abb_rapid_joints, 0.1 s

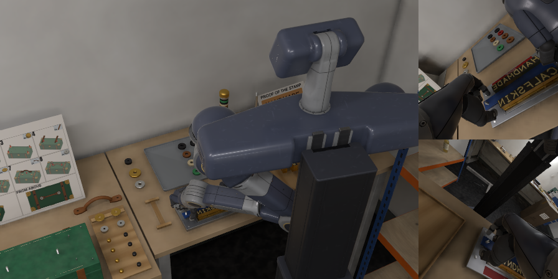R joints -18 61 -92 39 99 -92 -136, 345 65 836, 0 -1 -100, -98 -21 1, 21, tips 15 22 124, 15 72 125, 6 43 73, -10 41 64, -22 40 58. L joints 73 -44 -25 116 12 -49 -53, 307 243 836, 0 0 -100, -98 -21 0, 21, tips 15 -22 124, 15 -72 126, 6 -44 73, -10 -42 63, -22 -40 56. Torso joints 685. Base. Camera -804 438 2147, 73 -17 -66, -23 -97 0
T_ROB_R: MoveAbsJ [-18.3,60.7,-92.4,38.6,99.3,-92.5,-136.2], vmax, fine, tool0;
T_ROB_R: g_MoveTo 21.1;
T_ROB_R: Set_thumb [14.9,21.7,124.0];
T_ROB_R: Set_index [15.4,72.2,125.3];
T_ROB_R: Set_middle [6.0,43.5,72.6];
T_ROB_R: Set_ring [-10.2,41.1,63.7];
T_ROB_R: Set_little [-21.8,39.8,57.5];
T_ROB_L: MoveAbsJ [73.4,-43.8,-24.6,115.8,12.3,-48.9,-52.9], vmax, fine, tool0;
T_ROB_L: g_MoveTo 20.5;
T_ROB_L: Set_thumb [15.2,-22.1,124.2];
T_ROB_L: Set_index [15.4,-71.6,125.5];
T_ROB_L: Set_middle [6.5,-43.5,72.7];
T_ROB_L: Set_ring [-10.2,-41.6,63.0];
T_ROB_L: Set_little [-21.6,-39.8,56.2];
Set_torso [685.0];
Set_base [0.0,0.0,0.0];

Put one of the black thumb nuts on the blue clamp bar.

T_ROB_R: MoveAbsJ [-16.6,61.3,-92.3,41.8,98.9,-92.7,-134.7], vmax, fine, tool0;
T_ROB_R: g_MoveTo 20.9;
T_ROB_R: Set_thumb [15.6,21.6,124.0];
T_ROB_R: Set_index [15.3,71.2,125.2];
T_ROB_R: Set_middle [6.0,43.5,74.6];
T_ROB_R: Set_ring [-10.2,40.8,64.3];
T_ROB_R: Set_little [-21.4,39.5,58.5];
T_ROB_L: MoveAbsJ [73.5,-44.4,-25.3,117.7,11.2,-50.1,-52.1], vmax, fine, tool0;
T_ROB_L: g_MoveTo 20.4;
T_ROB_L: Set_thumb [15.4,-22.1,124.2];
T_ROB_L: Set_index [15.4,-71.5,125.5];
T_ROB_L: Set_middle [6.5,-43.7,73.5];
T_ROB_L: Set_ring [-10.2,-41.6,64.3];
T_ROB_L: Set_little [-21.6,-39.7,57.8];
Set_base [0.0,0.1,0.0];
